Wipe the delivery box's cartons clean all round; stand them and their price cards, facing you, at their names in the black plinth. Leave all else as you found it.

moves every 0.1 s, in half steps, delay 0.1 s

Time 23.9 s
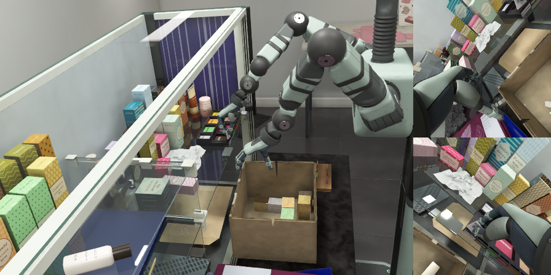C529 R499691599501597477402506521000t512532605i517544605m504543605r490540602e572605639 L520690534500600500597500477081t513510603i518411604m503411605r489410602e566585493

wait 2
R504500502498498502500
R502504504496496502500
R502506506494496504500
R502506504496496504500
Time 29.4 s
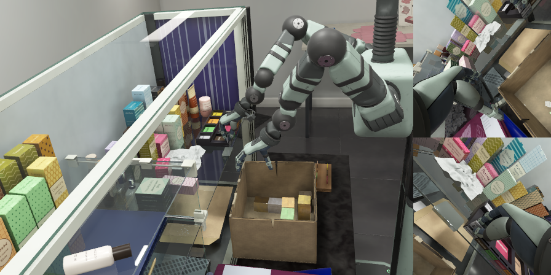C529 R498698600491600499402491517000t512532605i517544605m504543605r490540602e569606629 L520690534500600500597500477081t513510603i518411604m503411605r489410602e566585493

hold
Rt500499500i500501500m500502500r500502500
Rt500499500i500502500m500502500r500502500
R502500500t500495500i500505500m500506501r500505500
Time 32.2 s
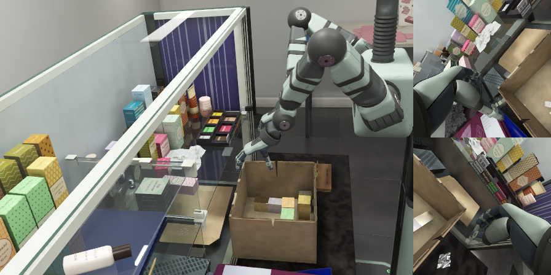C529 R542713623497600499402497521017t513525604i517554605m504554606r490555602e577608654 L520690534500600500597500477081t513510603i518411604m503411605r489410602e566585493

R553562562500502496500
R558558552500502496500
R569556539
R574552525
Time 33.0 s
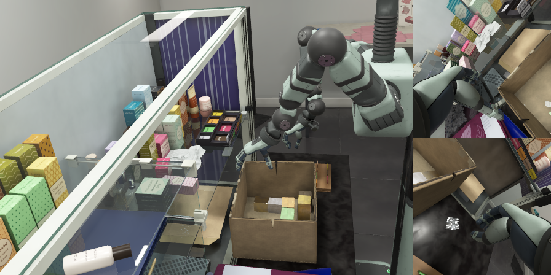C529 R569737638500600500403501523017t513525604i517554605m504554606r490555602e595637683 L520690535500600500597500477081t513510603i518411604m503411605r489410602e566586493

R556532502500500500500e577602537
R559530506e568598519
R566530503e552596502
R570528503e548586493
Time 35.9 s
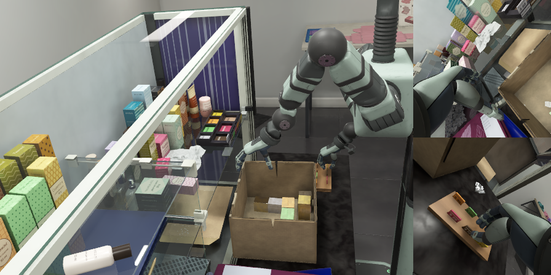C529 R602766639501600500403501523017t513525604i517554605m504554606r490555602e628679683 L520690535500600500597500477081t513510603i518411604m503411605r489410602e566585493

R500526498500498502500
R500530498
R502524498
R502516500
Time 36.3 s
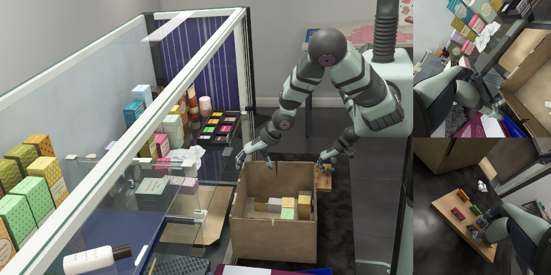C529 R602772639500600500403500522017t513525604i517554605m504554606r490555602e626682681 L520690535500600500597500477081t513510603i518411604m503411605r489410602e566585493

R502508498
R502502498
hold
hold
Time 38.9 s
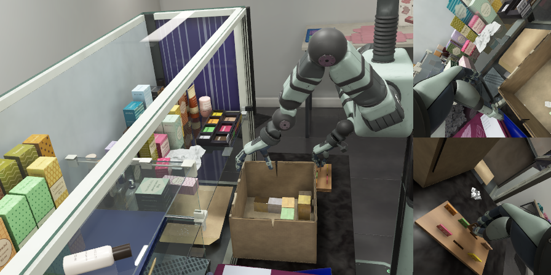C529 R590758639500600500403500523000t513533604i518545605m503544606r489539602e624670687 L520690535500600500597500477081t513510603i518411604m503411605r489410602e565585493

R423438496498500500500
R431442495
R443450494e469440510
R447454494e454442503
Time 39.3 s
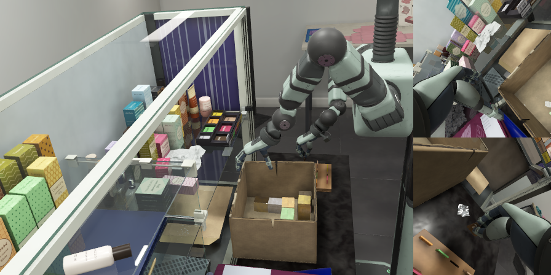C529 R574745638500600499403500523000t513533604i518545605m503544605r489539602e620657690 L520690535500600500597500477081t513510603i518411604m503411605r489410602e565585493

R448456496e444440498
R450456496e431444487
R448452496e422442476
R441444490498500498500e422440472
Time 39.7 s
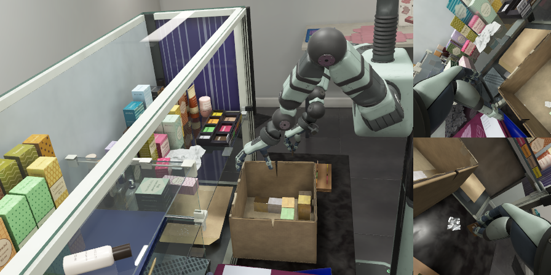C529 R561735637499600499402499522000t513533604i518545605m503544605r489539602e606645688 L520690535500600500597500477081t513510603i518411604m503411605r489410602e565585493

R439436482m501495498
R442430470496500498500
R447428458492500499500
R452428449490500499500
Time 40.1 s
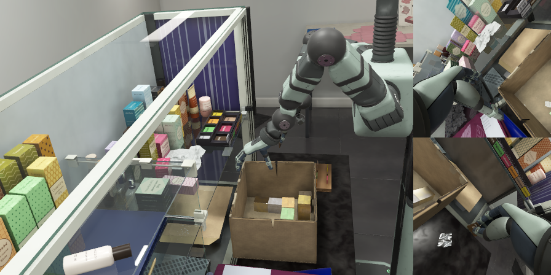C529 R548721633500600496402501522000t513533604i518545605m504543606r489539602e593631680 L520690535500600500597500477081t513510603i518411604m503411605r489410602e566585493

R456426445490502499500
R458426443490500499500
R456426443490500499500e478458468
R456426445490500501500
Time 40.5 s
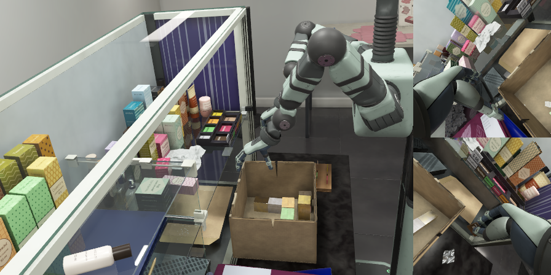C529 R537704620501599488402503522000t513533604i518545605m504543606r489539602e585620672 L520690534500600500597500477081t513510603i518411604m503411605r489410602e566585493

R456428445490500501500
R452432449488500501500
R447438456490498501500
R438450470492498501500
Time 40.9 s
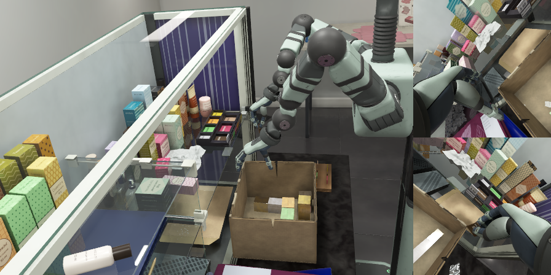C529 R526689609500598480402505522000t513533604i518545605m504543606r489539602e582612664 L520690534500600500597500477081t513510603i518411604m503411605r489410602e566585493

R429466487494500500500
R422486504
R421500512e472524478
R435514515
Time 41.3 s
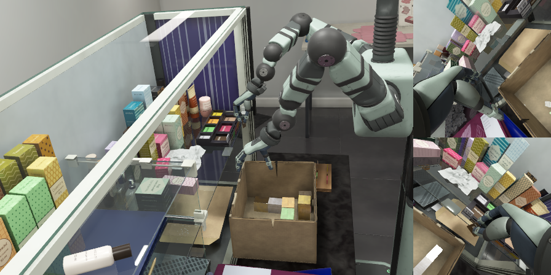C529 R509683606501597477402506521000t513533604i518545605m504543606r489539602e577614659 L520690534500600500597500477081t513510603i518411604m503411605r489410602e566585493

R457522513
R478524508
R494524502
R500518500
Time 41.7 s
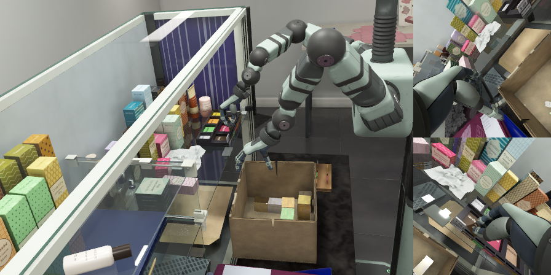C529 R501688609501597477402506521000t513533604i518545605m504543606r489539602e574618657 L520690534500600500597500477081t513510603i518411604m503411605r489410602e566585493

R502510500
R502504500
hold
hold
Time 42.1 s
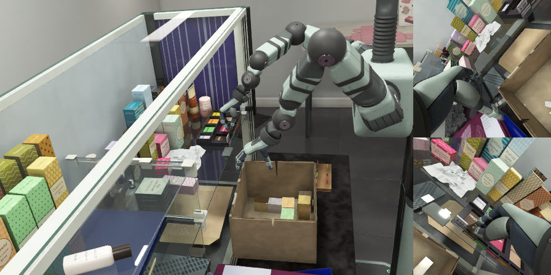C529 R500691608501597477402506521000t513533604i518545605m504543606r489539602e574619657 L520690534500600500597500477081t513510603i518411604m503411605r489410602e566585493

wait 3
R504498502
hold
hold
R502498502
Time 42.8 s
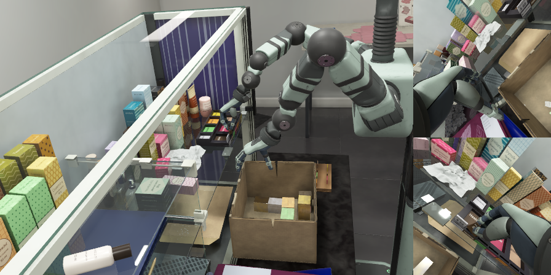C529 R501691609501597477402506521000t513533604i518545605m504543606r489539602e574619657 L520690534500600500597500477081t513510603i518411604m503411605r489410602e566585493

R502500502500498500500
R502502502500494502500
R504504502502492504500
R504506502502490504500
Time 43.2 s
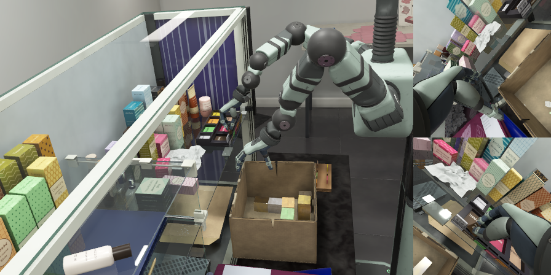C529 R501691609500597478402504517000t513533604i518545605m504543606r489539602e574619658 L520690534500600500597500477081t513510603i518411604m503411605r489410602e566585493

R502508500500494504500
R502508500
R502508500
R502498500
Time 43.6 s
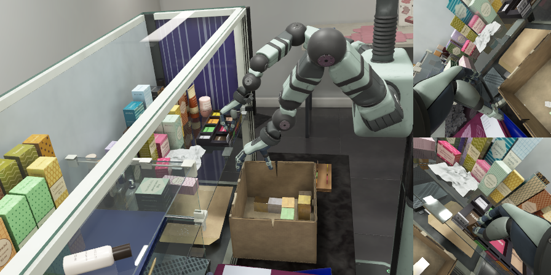C529 R500693609499597478401502515000t513533604i518545605m504543605r489539602e574620659 L520690534500600500597500477081t513510603i518411604m503411605r489410602e566585493

R504496502
hold
Rt499507498
hold
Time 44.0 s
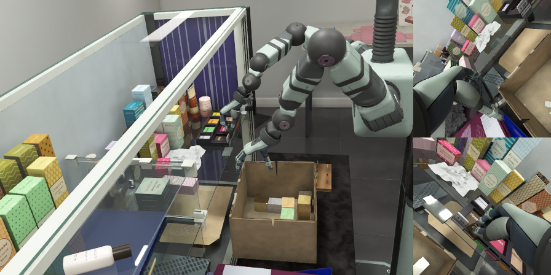C529 R500692609499597478401503515000t513533604i518545605m504543606r489539602e574620659 L520690534500600500597500477081t513510603i518411604m503411605r489410602e566585493

hold
hold
R502500500
R500500500
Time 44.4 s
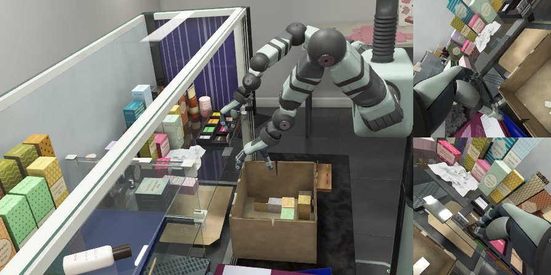C529 R500692609499597478401503515000t513533604i518545605m504543606r489539602e574620659 L520690534500600500597500477081t513510603i518411604m503411605r489410602e566585493

R500500500
R500502502
R500502502
hold
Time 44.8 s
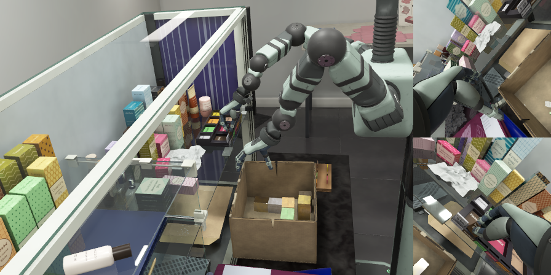C529 R500693609499597478401503515000t513533604i518545605m504543605r489539602e574620658 L520690534500600500597500477081t513510603i518411604m503411605r489410602e566585493

R500500502
R498500502
hold
R500500502
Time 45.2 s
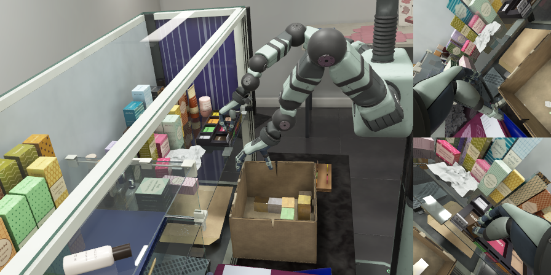C529 R499693609499597478401503515000t513533604i518545605m504543605r489539602e574620658 L520690534500600500597500477081t513510603i518411604m503411605r489410602e566585493

R500500502
R500500500
hold
hold
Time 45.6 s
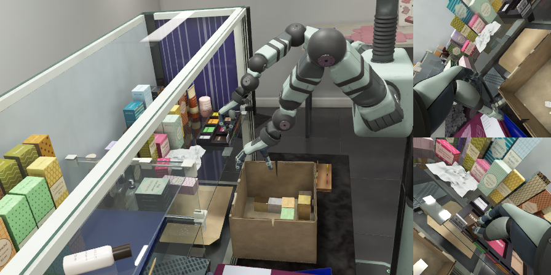C529 R499693609499597478401503515000t513533604i518545605m504543605r489539602e574620658 L520690534500600500597500477081t513510603i518411604m503411605r489410602e566585493

hold
R504500500500500504500
R508500499501500508500
R510502501503502512500
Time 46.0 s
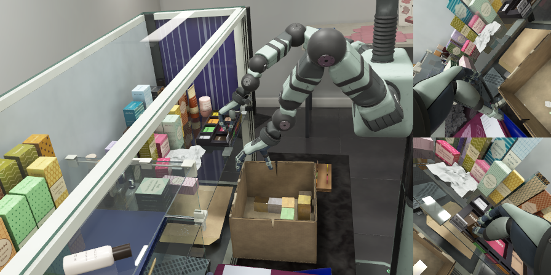C529 R499693609497597478401500515000t513533604i518545605m504543605r489539602e574620659 L520690534500600500597500477081t513510603i518411604m503411605r489410602e566585493

R510504503503502514500
R510504505503502510500
R511504509502502506500
R506502506508502501500
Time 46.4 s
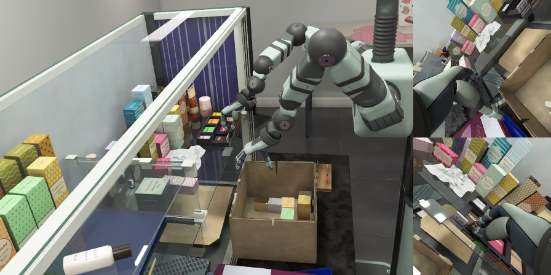C529 R500693610489597481402492516000t513533604i518545605m504543605r489539602e576621661 L520690534500600500597500477081t513510603i518411604m503411605r489410602e566585493

R504502498516500499500
R499502490524500496500
R499502488528500494500
R499504490522500496500
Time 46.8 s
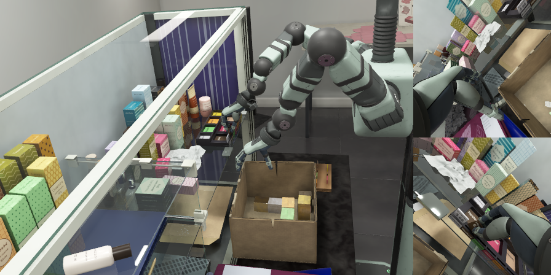C529 R500694609492600497401492515000t513533604i518545605m504542605r489539602e571617652 L520690534500600500597500477081t513510603i518411604m503411605r489410602e566585493

R502504494514500497500
R504506498
R504510502
R502512502
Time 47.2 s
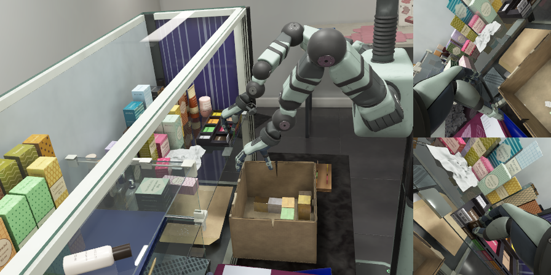C529 R500695609493600503401492515000t513533604i518545605m504542605r489539602e570617648 L520690534500600500597501477081t513510603i518411604m503411605r489410602e566585493

R502512502
hold
hold
hold
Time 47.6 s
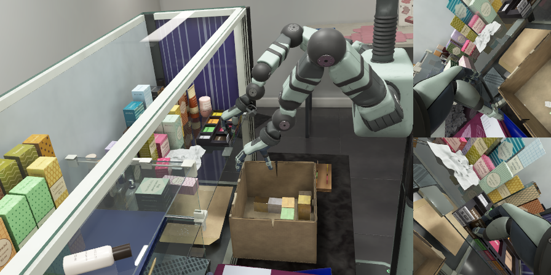C529 R500697609493600503401493515000t513533604i518545605m504542605r489539602e569618648 L520690534500600500597500477081t513510603i518411604m503411605r489410602e566585493

hold
Rt499506498i499497499m500498499
Rt500502500i500499500m500499500
Rt500499500i500501500m500501500
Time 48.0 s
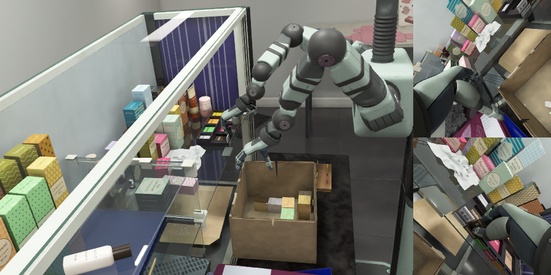C529 R500697609493600503401493515000t513532605i517546605m504543605r489539602e569618648 L520690534500600500597500477081t513510603i518411604m503411605r489410602e566585493

Rr500501500
Rt500499500i500501500r500502500
Rt500499500i500501500m500501500
Rt500497500i500503500m500503500r500504500
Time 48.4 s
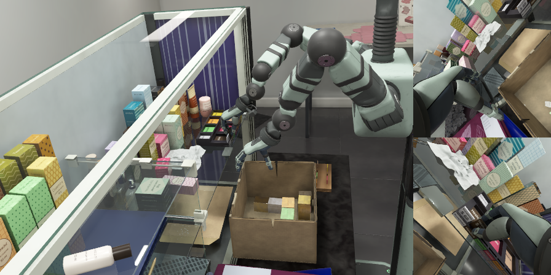C529 R500697609493600503401493515002t513531605i518547605m504544605r489541602e569618648 L520690534500600500597500477081t513510603i518411604m503411605r489410602e566585493

Rt500495500i500505500m500507500r500507500
Rt500497500m500507500r500510500
Ri500502500r500507500
Rr500505500
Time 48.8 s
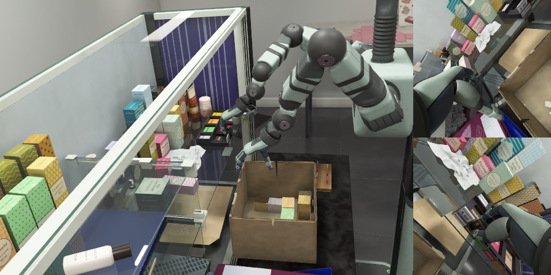C529 R500697609493600503401493515011t513527605i518551605m504551605r489550602e569618648 L520690534500600500597500477081t513510603i518411604m503411605r489410602e566585493

hold
hold
R502496500
R504492500
R504486500
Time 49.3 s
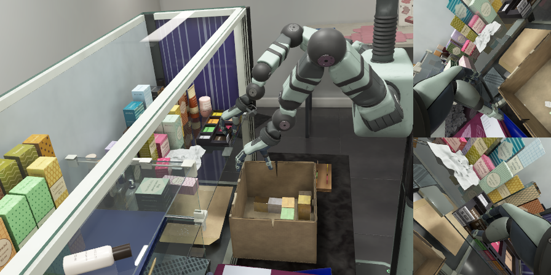C529 R500696609493600503401493515012t513527605i518551605m504552605r489552602e569617648 L520690534500600500597500477081t513510603i518411604m503411605r489410602e566585493

R504484502
R504488502
R504492500
R502494500
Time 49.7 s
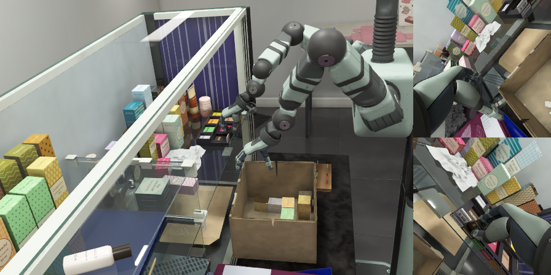C529 R501694609493600503401493515012t513527605i518551605m504552605r489552602e570616648 L520690534500600500597500477081t513510603i518411604m503411605r489410602e566585493

hold
hold
hold
Rt500505500i500497501m500496500r500496500
Rt500507500i500496501m500495500r500495500
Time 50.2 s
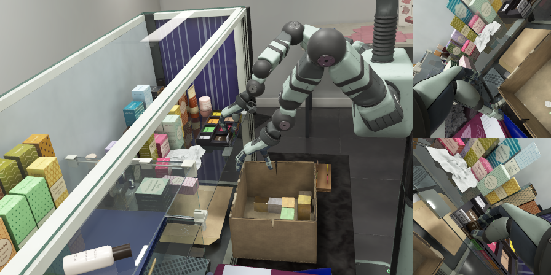C529 R500693609493600503401493515011t513528605i518551605m504551606r489551602e570616648 L520690534500600500597500477081t513510603i518411604m503411605r489410602e566585493

Ri500495500m500494500r500495500
Rt500506499i500493499m500494499r500494500
Rr500495500
Rt500506498i500496499m500500499r500494500
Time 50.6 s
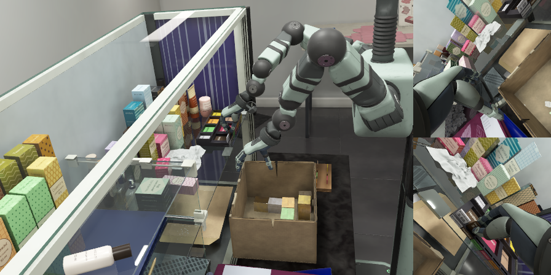C529 R500693609493600503401493515000t513533605i518546606m503545605r489544602e570616648 L520690534500600500597500477081t513510603i518411604m503411605r489410602e566585493

Rt501510496i499495498m500499499
hold
Ri499494498m500497499
hold
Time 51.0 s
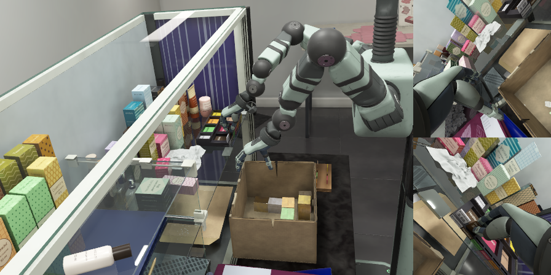C529 R500693609493600503401493515000t513534604i517546606m503546605r489540602e570616648 L520690534500600500597500477081t513510603i518411604m503411605r489410602e566585493

R504500502
R504500502500502502500
R504502500500504502500
R506502500500506500500
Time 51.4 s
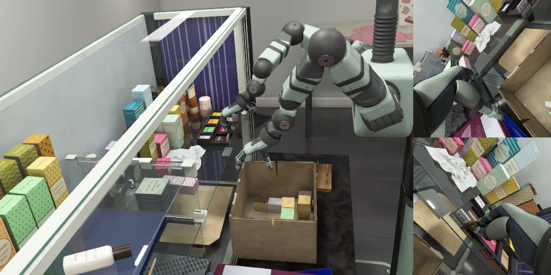C529 R501694609492600503402492516000t513534604i517546606m503546605r489540602e570616648 L520690534500600500597500477081t513510603i518411604m503411605r489410602e566585493

R504502500500508500500
R504502500500504500500
R504500500500496500500
R504500500500492500500
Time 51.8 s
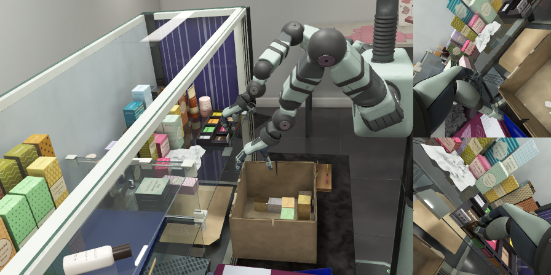C529 R501694608492600503402492518000t513534604i517546606m503546605r489540602e570616647 L520690534500600500597500477081t513510603i518411604m503411605r489410602e566585493

R502500502500490500500
hold
R502500500500500500500
R502500500500504500500
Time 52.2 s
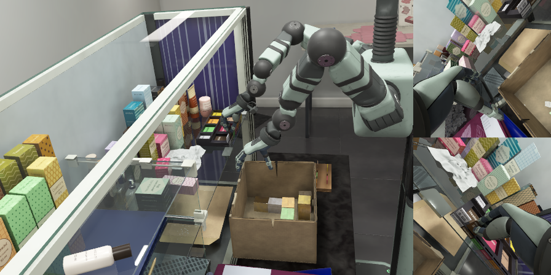C529 R501694609492600503401492514000t513534604i517546606m503546605r489540602e570616648 L520690534500600500597500477081t513510603i518411604m503411605r489410602e566585493

R502500500498504500500
hold
R502500502500502500500
hold
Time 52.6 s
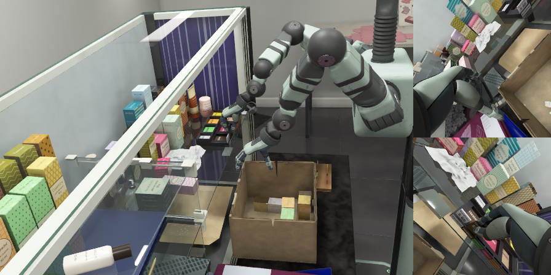C529 R501694609492600502402492516000t513534604i517546606m503546605r489540602e570616648 L520690534500600500597500477081t513510603i518411604m503411605r489410602e566585493

R502500500
hold
R502498500t500508498i500493497m500497498
R502494500
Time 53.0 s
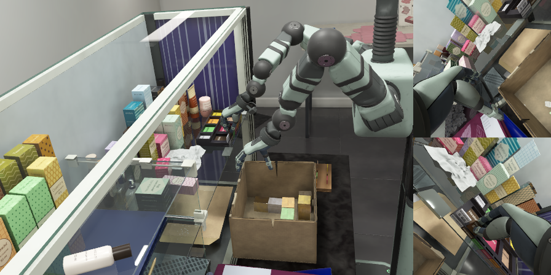C529 R501694609493600502402492517000t513534604i517545606m503546605r489540602e570616647 L520690534500600500597500477081t513510603i518411604m503411605r489410602e566585493

R502488502496500498500
R502486502488500497500
R502486504482502495500
R502490506475502494500
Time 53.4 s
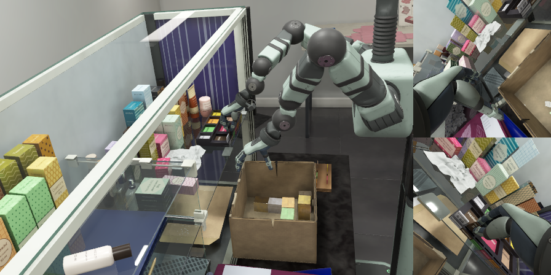C529 R501691608495600494402496518000t512534605i518545605m503546605r489540602e572615651 L520690534500600500597500477081t513510603i518411604m503411605r489410602e566585493

R502492506475502494500
R502494504482502495500
R502494502488500497500
hold
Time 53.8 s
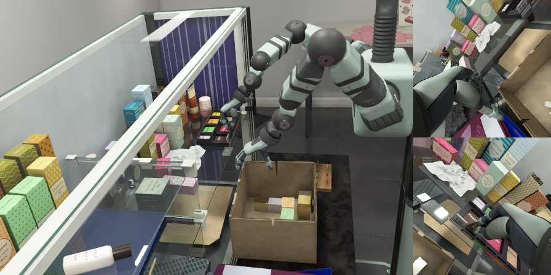C529 R501690609499598480402502519000t512534605i518545605m503546605r489540602e574617656 L520690535500600500597500477081t513510603i518411604m503411605r489410602e566585493

hold
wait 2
R502500502
hold
R502502500498502502500t502509497i500495498
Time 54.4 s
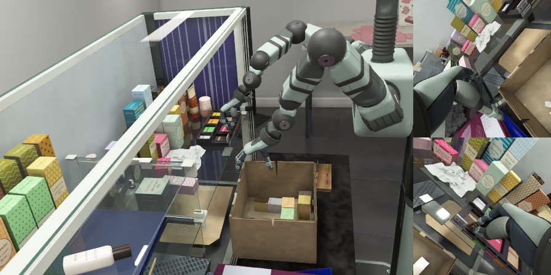C529 R501690609499598480402503518000t512534605i518545605m503546605r489540602e574617657 L520690534500600500597500477081t513510603i518411604m503411605r489410602e566585493

R504504500498504502500
R504504502498504502500
R502506502496504502500
R502508500
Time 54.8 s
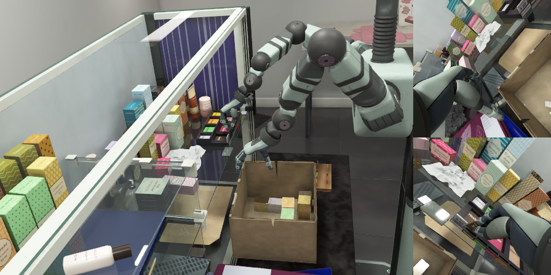C529 R501692609497597478402501521000t513534605i518545606m503546605r489540602e574618658 L520690534500600500597500477081t513510603i518411604m503411605r489410602e566585493

R504508500500502500500
R504506500500502500500
R502504500
R502506502
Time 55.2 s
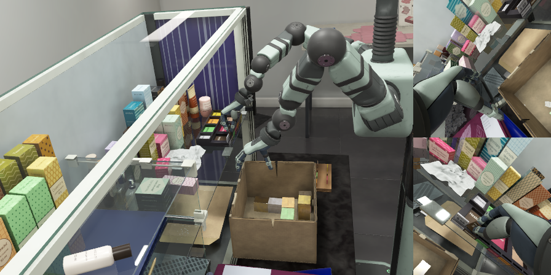C529 R501693609496597477403502523000t513534605i518546606m503546605r489540602e574619657 L520690534500600500597500477081t513510603i518411604m503411605r489410602e566585493

R504498500
Rt500508497i499493497m501497499
hold
hold
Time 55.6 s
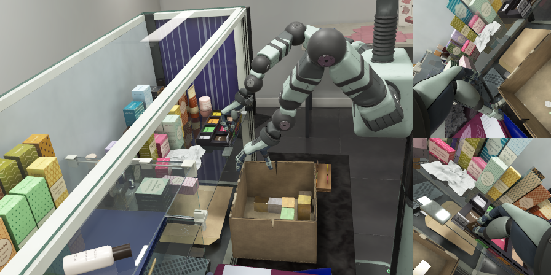C529 R501693609496597477403502523000t513534605i518545605m504546605r489540602e574619657 L520690534500600500597500477081t513510603i518411604m503411605r489410602e566585493

hold
hold
R502498502
R500500502
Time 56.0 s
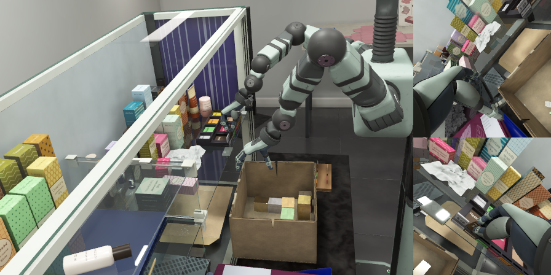C529 R501693609496597477403502522000t513534605i518545605m504546605r489540602e574619657 L520690534500600500597500477081t513510603i518411604m503411605r489410602e566585493

hold
R500500500
R500500502
R500502502
